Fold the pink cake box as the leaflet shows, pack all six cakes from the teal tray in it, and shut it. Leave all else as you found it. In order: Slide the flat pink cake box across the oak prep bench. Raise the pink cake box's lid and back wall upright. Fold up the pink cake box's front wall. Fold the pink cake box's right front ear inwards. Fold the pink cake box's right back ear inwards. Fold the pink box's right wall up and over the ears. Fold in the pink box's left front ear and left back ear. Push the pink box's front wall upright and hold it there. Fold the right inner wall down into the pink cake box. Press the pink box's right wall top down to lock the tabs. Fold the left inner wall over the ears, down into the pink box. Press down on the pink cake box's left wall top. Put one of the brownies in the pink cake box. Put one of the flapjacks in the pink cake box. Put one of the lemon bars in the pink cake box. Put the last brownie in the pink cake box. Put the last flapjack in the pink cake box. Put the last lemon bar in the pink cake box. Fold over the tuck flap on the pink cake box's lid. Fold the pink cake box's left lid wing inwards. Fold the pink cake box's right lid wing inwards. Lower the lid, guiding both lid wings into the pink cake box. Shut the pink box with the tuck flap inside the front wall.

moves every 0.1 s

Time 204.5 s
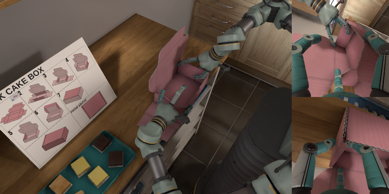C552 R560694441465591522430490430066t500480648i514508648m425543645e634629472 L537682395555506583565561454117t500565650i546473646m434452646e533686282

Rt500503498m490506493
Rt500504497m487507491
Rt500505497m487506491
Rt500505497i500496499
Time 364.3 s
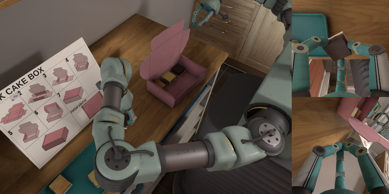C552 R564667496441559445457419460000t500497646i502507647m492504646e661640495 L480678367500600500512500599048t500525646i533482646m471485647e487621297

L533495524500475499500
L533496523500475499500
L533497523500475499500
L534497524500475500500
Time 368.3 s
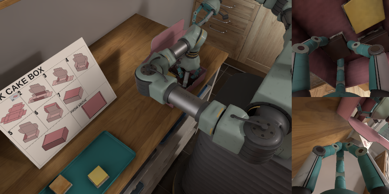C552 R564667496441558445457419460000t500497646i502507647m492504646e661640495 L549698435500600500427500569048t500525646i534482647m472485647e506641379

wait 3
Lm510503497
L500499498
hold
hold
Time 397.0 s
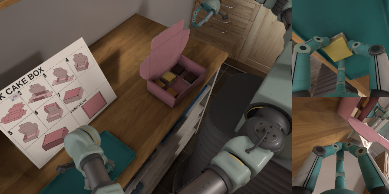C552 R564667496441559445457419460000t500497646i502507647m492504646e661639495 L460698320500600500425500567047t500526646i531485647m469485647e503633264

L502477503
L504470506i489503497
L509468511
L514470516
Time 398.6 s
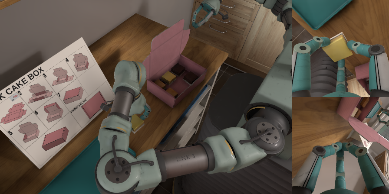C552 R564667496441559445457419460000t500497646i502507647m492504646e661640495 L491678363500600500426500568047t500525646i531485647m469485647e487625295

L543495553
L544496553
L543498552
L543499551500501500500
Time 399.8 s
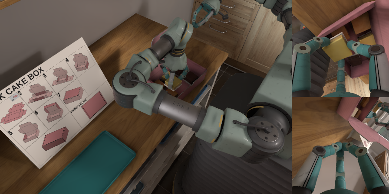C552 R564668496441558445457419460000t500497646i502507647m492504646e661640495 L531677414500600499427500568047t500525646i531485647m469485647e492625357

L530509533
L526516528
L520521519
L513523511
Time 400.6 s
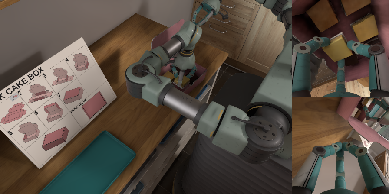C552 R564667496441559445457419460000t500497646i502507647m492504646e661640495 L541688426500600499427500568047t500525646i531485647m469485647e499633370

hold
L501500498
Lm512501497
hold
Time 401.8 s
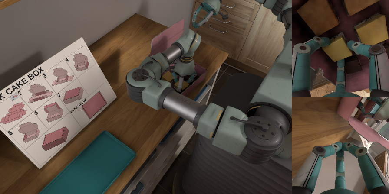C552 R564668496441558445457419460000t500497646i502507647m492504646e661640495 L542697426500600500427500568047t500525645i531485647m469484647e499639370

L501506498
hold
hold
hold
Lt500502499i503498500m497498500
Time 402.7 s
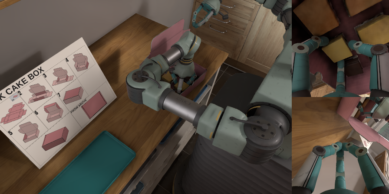C552 R564668496441558445457419460000t500497646i502507647m492504646e661640495 L542699426500600500427500568055t500529645i534482647m466482647e499640370

hold
Li500501500
hold
Lm500501500
Li499500500m501500500
Lt500501501i499499500m500499500
Li499498500
hold
Li500499500
Lm500499500
hold
L500499498
hold
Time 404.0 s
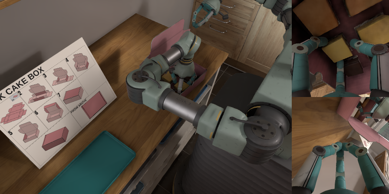C552 R564667496441558445457419460000t500497646i502507647m492504646e661640495 L542699426500600500427500568057t500532646i534481647m466480647e499640370

hold
R495496499502497503500t500518488i476482478m525486480 L499494498
R489494500504493506500t500495497i498495493m504498493 L499488498
R484492499505491509500t500471501i524510500m479513500 L499481499501500499500
R483492499506490510500t500460502i530514501m470519501 L500477499
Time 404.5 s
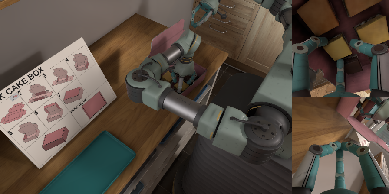C552 R562667497441557444462418457000t500493645i504505645m492503645e658640496 L542697425500600500427500568057t500532646i534481647m466480647e499638370

R483492498506490510500t500468502i531515503 L498470498503500497500
R484492497506490510500t500483500i521511501 L496464496504500496500
R484493497506490511500t500495499 L494458493506500494500e489488483
R484492497506490511500i505503499 L492456491508500493500
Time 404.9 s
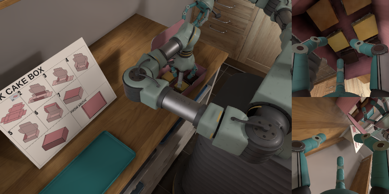C552 R556665496441554440477418448067t500457647i535520647m464521647e652641497 L541688425503600503427500568057t500532646i534481647m466480647e497633367

R485493497506490510500 L487455489510500491500
R485494496506490510500 L483455487512500489500
R486495496506490510500 L478454484513500487500
R486496496506490510500 L474454481514500486500
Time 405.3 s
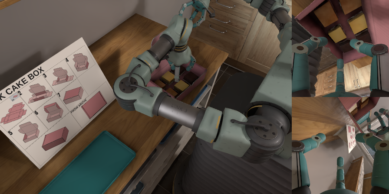C552 R551663496442551437494420440071t500456647i538522647m462522647e646641497 L536672422515598516427500568057t500532646i534481647m466480647e491632355

R487496495506489511500 L472453481514500486500
R488497494506489511500 L471453481514500486500
R488497494506490510500 L472455484515500486500
R489497494506490510500 L473459485515500486500
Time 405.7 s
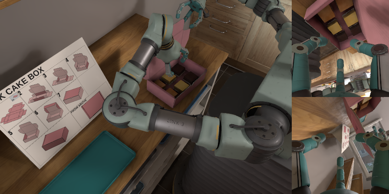C552 R547662495444549433509424436072t500456647i538522647m462522647e640642497 L529659417528592529427500568057t500532646i534481647m466480647e486632339

R488498494506490510500 L474461488515500486500
R489498494506490510500 L474461491515500486500
R489499493506490510500 L472462493515500486500
R491498492506490510500 L469464495515500486500
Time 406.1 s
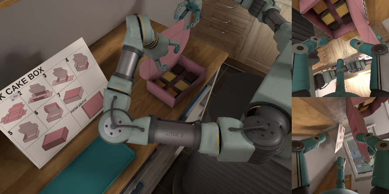C552 R543662493446547430527431433072t500456647i538522647m462522647e635642497 L519644414542578545427500568057t500532646i534481647m466480647e484635329

R492498491505491509500 L469466497515500486500
R493498491504493507500 L469468499515500485500
R493500491502495505500 L472473501515500485500
R493501490 L475479503515500486500
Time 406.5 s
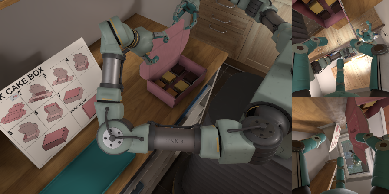C552 R541662491448546428538436433072t500456647i538522647m462522647e631643497 L511635414553564556427500568057t500532646i534481647m466480647e484639325

R494502490 L479488507511500490500
R494502489 L482496510507500493500
R494504489 L487501512504500497500
R494505488 L492504512
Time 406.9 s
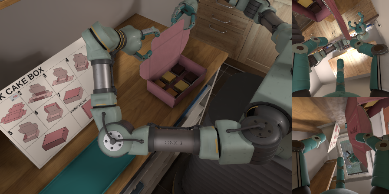C552 R538663487449545427540437434072t500456647i538522647m462522647e630644497 L503631417559551563427500569057t500532646i534481647m466480647e484642326

R494506488 L498505511
R495505488 L503506509
R496505487 L506506509
R497505487 L508505508
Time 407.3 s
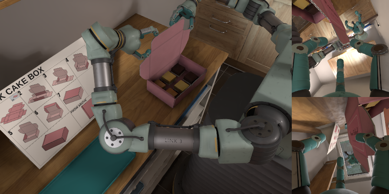C552 R536665484449545427540437434072t500456647i538522647m462522647e630646496 L503633421559550563427500569057t500532646i534481647m466480647e484643328

R498504489 L508503506
hold
hold
R501499498
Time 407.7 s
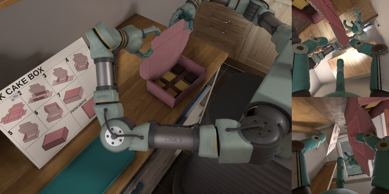C552 R536667482449545427540437433072t500456647i538522647m462522647e630647496 L505634423559550563427500569057t500532646i534481647m466480647e485644329

hold
hold
L503501501t500497500i495502500m507504500e501505506
L505504504m509505500
L508506506i495503500m504503500
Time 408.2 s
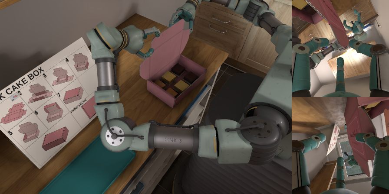C552 R536667482449545427540437434072t500456647i538522647m462522647e630647496 L505635424559550563427500569049t500529646i530482647m472484647e485645330

L509506508i495503500m504503500
L509506508i495503500
L509507508t500497499i497502499m504502499
L510508507t500494499i494504498m507504498
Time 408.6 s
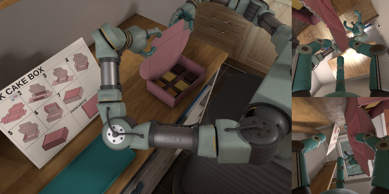C552 R536667482449545427540437434072t500456647i538522647m462522647e630647496 L508638427559550563427500569041t500528646i525485646m475486646e485647333

L511508506t500500501i499501500m501500500
L508505504t500502501
hold
L502500500
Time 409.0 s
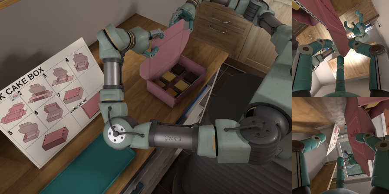C552 R536667482449545427540437434072t500456647i538522647m462522647e630647496 L510640428559550563427500569040t500528647i524486646m476486646e486649334

hold
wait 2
Lt500494500i496502500m504502500
hold
Lt500494500i496502500m504502500
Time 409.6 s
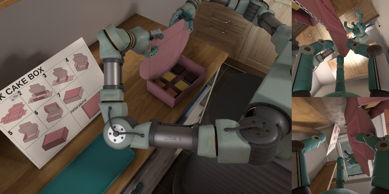C552 R536667482449545427540437434072t500456647i538522647m462522647e630647496 L510640429559550563427500569033t500523647i522488647m479487646e486649334

Lt500494500i496502500m504503500
Lt500494500i496502500m504502500
Lt500494500i496502500m504502500
Lt500494500i496503500m504502500
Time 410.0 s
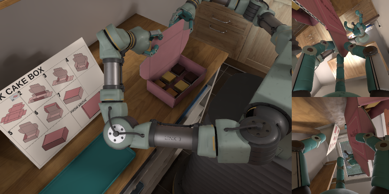C552 R536667482449545427540437434072t500456647i538522647m462522647e630647496 L510640429559550563427500569022t500517647i518490647m483490646e486649334

Lt500494500i496503500m504503500
Lt500494500i496503500m504503500
Lt500494500i495502500m504503500
Lt500494500i495502500m504502500
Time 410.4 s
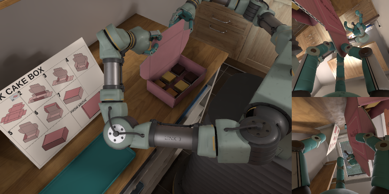C552 R536667482449545427540437434072t500456647i538522647m462522647e630647496 L510640429559550563427500569011t500510647i513492647m487493647e486649334

Li495503500m504502500
Lt500500499i499501500m505503500
Lm505504499
Lm506504499
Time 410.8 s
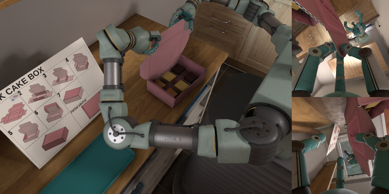C552 R536667482449545427540437434072t500456647i538522647m462522647e630647496 L510640429559550563427500569008t500510647i511493647m491494647e486649334

Lm506504499
Lt500497499i497502499m502502499
Lt500493497i493504496m505504496
L501499498t500490495i489507494m508507493
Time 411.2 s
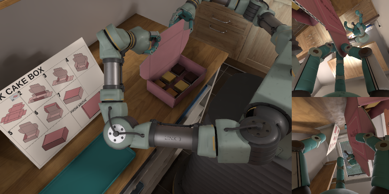C552 R536667482449545427540437434072t500456647i538522647m462522647e630647496 L510640429559550563427500569003t500510647i508494646m493495647e486649334

L502499497503500502500t500490495i490507494m510508493
L503499496506500505500t500490495i493506496m508508494
L504500494509500509500
L505501493511500512500t500491495
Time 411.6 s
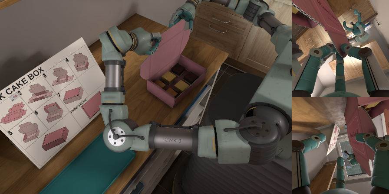C552 R536667482449545427540437434072t500456647i538522647m462522647e630647496 L511640428556550566427491568001t500509647i507495645m494495646e486651332

L506501493513500513500
L507502492514500514500
L507503492514500515500i495507496
L507504492514500515500
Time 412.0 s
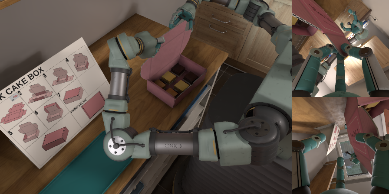C552 R536667482449545427540437434072t500456647i538522647m462522647e630647496 L513640427549548573430472566001t500510647i506494645m493497646e486654327

L507504493514500515500t500490495i497507497
L507505493514500515500
L506506493514500515500i498508497m508505495
L506507494514500515500
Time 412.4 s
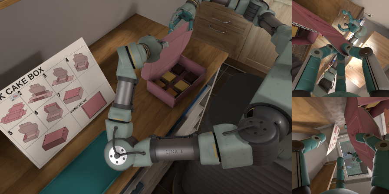C552 R536667482449545427540437434072t500456647i538522647m462522647e630647496 L515641425540543581438448558002t500511647i505494644m493498646e487658322

L506508494514500514500i500509498m509504495
L505509494513500513500t500488494i501510498m511503494
L504508495509500510500
hold
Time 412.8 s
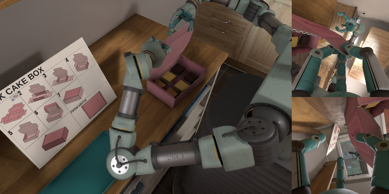C552 R536667482449545427540437433072t500456647i538522647m462522647e630647496 L516642423535537586445434551001t500512648i503495644m493500645e488663317

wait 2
Lt499486493i503508499
hold
Lt499478487i498513495m517506489
Lt498471481i489518488m526511480
Lt498470480i489519487m527511479
Lt498471480
Lt498472482i490519489m526511480
Lt498472482i491520489m526512480
Lt498472482
Lt498472481i492520489
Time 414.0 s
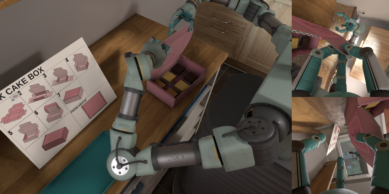C552 R536667482449545427540437433072t500456647i538522647m462522647e630647496 L516643423534536587447431550000t500512647i502496643m493500645e488663317

L500503500500500500500t498478487i492513492m520509485
L500502500501501503500t499492496i498505498m507503496
L502501500502502506500t500501500i501500500m499500500
L503499500502503509500t500502500i502499500m498499500
L505498499503503511500t500503499i504498500m498497500
